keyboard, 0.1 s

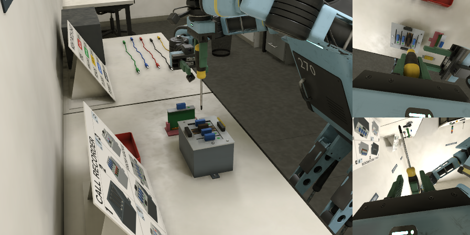R 47 427 1084, 26 0 -97, 97 1 26, 44. L 57 386 1045, 1 100 -5, -26 5 96, 29. Base. Camera 702, -2 48 88, 100 4 0

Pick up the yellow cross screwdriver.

R> a3 w9 L> x29
